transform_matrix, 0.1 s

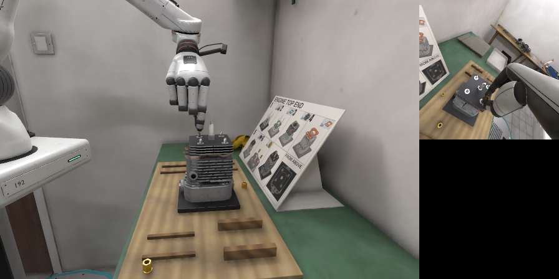R 548 168 1021, 0 0 -100, 30 -95 0, 0, tips 22 50 176, 23 80 177, 9 64 90, -14 60 80, -31 60 72. Base. Camera 686 -410 1144, -18 94 -28, 98 18 -1
matrix: 0.954 0.299 0.003 0.548 0.299 -0.954 0.004 0.168 0.004 -0.003 -1.000 1.021; gripper: 0.000; thumb: 0.022 0.050 0.176; index: 0.023 0.080 0.177; middle: 0.009 0.064 0.090; ring: -0.014 0.060 0.080; little: -0.031 0.060 0.072
base: 0.000 0.000 0.000

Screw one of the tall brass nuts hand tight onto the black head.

matrix: 0.955 0.297 0.003 0.547 0.297 -0.955 0.005 0.169 0.004 -0.004 -1.000 1.013; thumb: 0.023 0.063 0.172; index: 0.025 0.067 0.173; ring: -0.014 0.061 0.080; little: -0.030 0.059 0.073
